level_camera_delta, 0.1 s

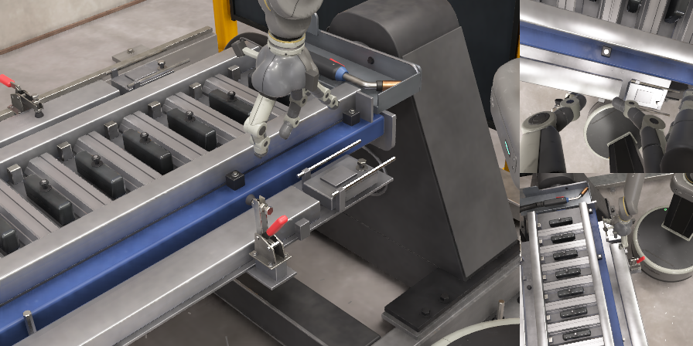R -16 795 1292, -12 99 11, 62 -1 79, 44, tips 0 -48 176, 30 124 157, 0 20 178, -30 124 157. Camera 943, -3 56 83, 100 6 0

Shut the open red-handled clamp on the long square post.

R498494449501499502490t500505500i500500500m500494500r500500500
